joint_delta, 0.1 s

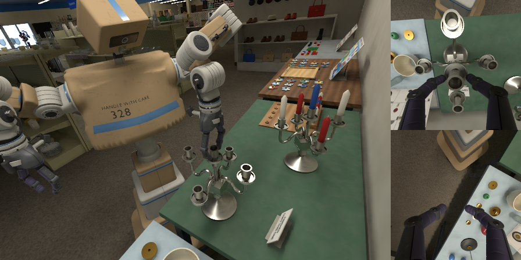R joints 145 52 -123 133 -77 30 115, 288 -326 261, 0 0 -100, 62 78 1, 36, tips 0 -27 146, 0 26 146. L joints 128 10 -118 88 -71 36 102, 421 153 261, 0 0 -100, -46 89 0, 40, tips 0 28 146, 0 -28 147. Torso joints 485. Base. Camera 833 -74 637, -78 33 -53, 45 88 -12

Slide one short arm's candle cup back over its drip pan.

Ri500501500 L497503506501495495738500t500501500i500500500
